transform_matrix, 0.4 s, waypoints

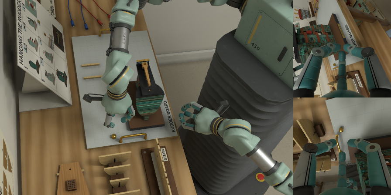R 573 -159 131, -1 0 -100, -91 -41 1, 31, tips 0 -23 147, 20 12 146, -20 12 147. L 346 -61 100, 6 -83 -55, -73 34 -60, 9, tips 0 12 146, 11 -6 147, -11 -6 147. Base. Camera 975 382 1215, -41 -42 -81, -80 60 9
right matrix: 0.406 -0.914 -0.008 0.573 -0.914 -0.406 0.002 -0.159 -0.005 0.006 -1.000 0.131; gripper: 0.031; thumb: 0.000 -0.023 0.147; index: 0.020 0.012 0.146; middle: -0.020 0.012 0.147
left matrix: -0.684 -0.727 0.062 0.346 -0.436 0.338 -0.834 -0.061 0.585 -0.598 -0.548 0.100; gripper: 0.009; thumb: 0.000 0.012 0.146; index: 0.011 -0.006 0.147; middle: -0.011 -0.006 0.147
base: 0.000 0.000 0.000

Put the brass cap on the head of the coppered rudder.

right matrix: 0.581 -0.814 -0.003 0.579 -0.814 -0.581 -0.001 -0.160 -0.001 0.003 -1.000 0.026; gripper: 0.030
left gripper: 0.008; thumb: 0.000 0.013 0.146; index: 0.010 -0.007 0.146; middle: -0.010 -0.006 0.146
